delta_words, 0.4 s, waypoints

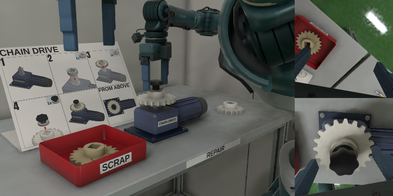R 24 179 890, 0 100 0, 54 0 84, 93. L -94 30 515, 0 100 0, -36 0 -93, 110. Base. Camera 1183, 0 25 97, 100 1 0

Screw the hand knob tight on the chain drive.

R right 1 tipaway 0 open 17 L right 0 tipaway 0 B499500500
